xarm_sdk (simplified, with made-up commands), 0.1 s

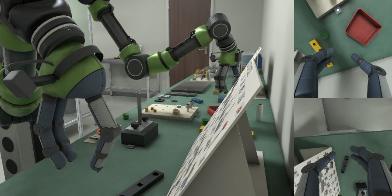R 504 -451 162, 0 0 -100, -100 -1 0, 35, tips 0 -26 145, 12 26 147, -12 26 147. L 642 250 134, 0 -7 -100, 53 84 -6, 40, tips 0 29 145, 12 -28 146, -12 -28 147. Base. Camera 711 -693 313, -39 89 -23, 92 39 -3
right.set_servo_cartesian([503.6, -451.4, 161.8, -179.9, -0.1, -89.7])
right.set_gripper_position(236)
right.move_thumb(0.0, -26.3, 145.3)
right.move_index(11.5, 25.5, 146.7)
right.move_middle(-11.5, 25.9, 146.8)
left.set_servo_cartesian([641.8, 250.0, 134.0, -176.5, 2.0, 147.9])
left.set_gripper_position(271)
left.move_thumb(0.0, 29.4, 145.3)
left.move_index(11.5, -27.7, 146.4)
left.move_middle(-11.5, -28.1, 146.7)
base.move(0.0, 0.0, 0.0)

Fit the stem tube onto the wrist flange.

right.set_servo_cartesian([503.8, -451.4, 161.7, -179.9, -0.1, -89.7])
right.move_thumb(0.0, -26.2, 145.3)
right.move_index(11.5, 25.3, 146.7)
right.move_middle(-11.5, 26.3, 147.1)
left.set_servo_cartesian([710.8, 274.8, 122.8, -177.0, 0.9, 148.9])
left.set_gripper_position(270)
left.move_thumb(0.0, 29.5, 145.2)
left.move_index(11.5, -27.8, 146.3)
left.move_middle(-11.5, -28.4, 146.6)
